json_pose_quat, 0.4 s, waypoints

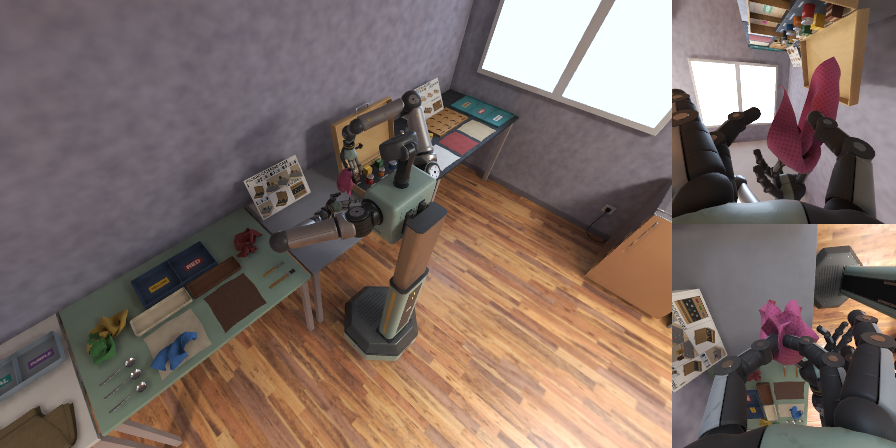R 467 -80 483, 0 0 -100, -100 0 0, 0, tips 0 -12 143, 23 77 145, 0 5 143, -23 78 145. L 417 -3 349, 24 -96 -17, 97 24 0, 55, tips 0 37 145, 23 -101 131, 0 -35 147, -23 -99 132. Base. Camera -516 891 1618, 49 -43 -76, -67 -74 -1
{"right": {"position": [0.467, -0.080, 0.483], "rotation": [0.000, 0.707, -0.707, -0.002], "gripper": 0.000, "thumb": [0.000, -0.012, 0.143], "index": [0.023, 0.077, 0.145], "middle": [0.000, 0.005, 0.143], "ring": [-0.023, 0.078, 0.145]}, "left": {"position": [0.417, -0.003, 0.349], "rotation": [0.508, 0.472, 0.603, -0.395], "gripper": 0.055, "thumb": [0.000, 0.037, 0.145], "index": [0.023, -0.101, 0.131], "middle": [0.000, -0.035, 0.147], "ring": [-0.023, -0.099, 0.132]}, "base": [0.000, 0.000, 0.000]}

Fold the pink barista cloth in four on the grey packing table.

{"right": {"position": [0.467, -0.080, 0.484], "thumb": [0.000, 0.005, 0.135], "index": [0.023, 0.078, 0.145], "middle": [0.000, -0.016, 0.131]}, "left": {"position": [0.419, -0.009, 0.348], "gripper": 0.053, "thumb": [0.000, 0.036, 0.145], "index": [0.023, -0.103, 0.129], "middle": [0.000, -0.033, 0.147], "ring": [-0.023, -0.103, 0.129]}}
